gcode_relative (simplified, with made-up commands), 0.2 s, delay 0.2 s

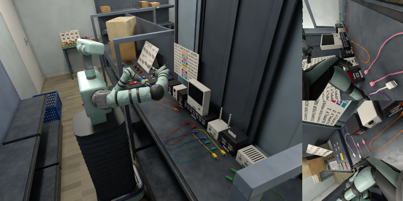R 467 83 296, -27 95 16, 28 23 -93, 61, tips 13 -11 103, 13 89 104, 5 37 63. L 448 195 119, 64 28 -72, -40 92 0, 81, tips 13 10 103, 18 -89 104, 3 -90 105. Base. Camera -26 -1199 882, 29 80 -53, 92 -38 -7

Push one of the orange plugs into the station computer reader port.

T1 G91 G1 X39.8 Y15.7 Z15.5 A15.7 B20.0 C-10.0 S60.5
T2 G91 G1 X0.0 Y1.2 Z-0.2
